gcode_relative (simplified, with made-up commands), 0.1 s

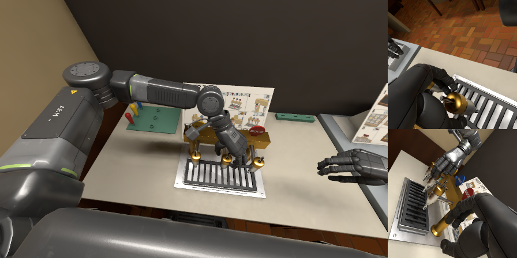R 252 -387 222, 14 38 -91, 31 86 40, 26, tips 15 26 124, 24 67 126, 7 68 126, -10 40 66, -21 39 60. L 280 -83 198, 0 1 -100, 53 85 1, 46, tips 15 -16 124, 24 -77 125, 6 -77 125, -10 -40 66, -22 -39 59. Base. Head 7 52. Camera 76 6 624, 60 8 -80, 12 -99 -1

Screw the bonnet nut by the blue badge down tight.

T1 G91 G1 X0.0 Y0.0 Z0.0 A0.0 B0.0 C0.0 S26.4
T2 G91 G1 X0.3 Y-0.4 Z0.5 A0.0 B-0.1 C7.0 S46.7
